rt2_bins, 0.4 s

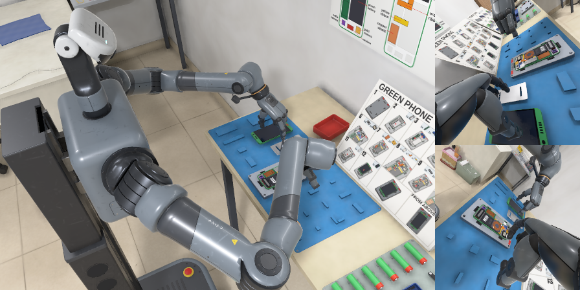R 549 -152 84, 19 -7 -98, 15 99 -5, 30, tips 17 15 108, 27 79 109, 6 44 75, -13 40 66. L 586 114 55, 3 6 -100, -46 89 3, 53, tips 17 1 124, 28 -93 125, 6 -43 75, -13 -40 67. Base. Camera 71 -787 981, 23 69 -69, 91 -41 -11

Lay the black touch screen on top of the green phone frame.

0 133 149 123 125 119 128 177 128 128 128 128 128 128 128 128 128 128 128 128 141 151 115 120 135 73 115 128 128 128 128 128 128 128 128 128 128 128 128 128 128 128
